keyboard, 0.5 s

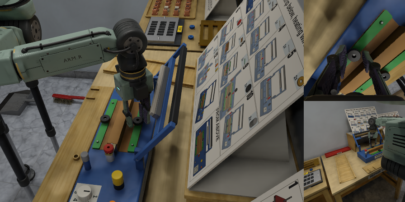R -61 570 611, 0 100 1, -87 1 -50, 33. Base. Camera 660, -2 64 77, 100 4 0

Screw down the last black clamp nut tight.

> w1 q46
